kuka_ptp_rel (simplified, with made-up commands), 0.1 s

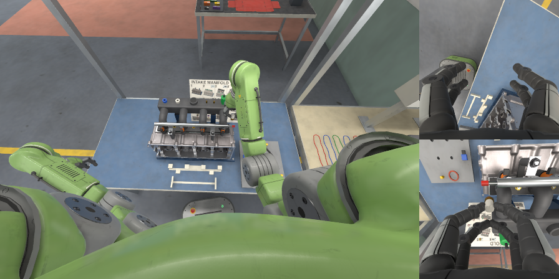R joints -3 -12 64 74 109 157 34, 513 -183 356, 17 -4 -98, 17 98 -1, 9, tips 19 -12 146, 18 13 146, -18 6 145, -18 -4 145. L joints 52 -12 55 64 128 138 -93, 335 517 237, 0 0 -100, 98 18 0, 84, tips 18 50 146, 18 -50 147, -18 -50 147, -18 50 147. Torso joints 828. Base. Camera 94 -8 934, 45 -7 -89, -14 -99 0

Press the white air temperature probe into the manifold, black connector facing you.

R: PTP_REL {A1 -2.87, A2 5.13, A3 -3.38, A4 -2.08, A5 0.01, A6 -0.60, A7 3.16}
R: GRIP(0.0)
L: GRIP(84.3)
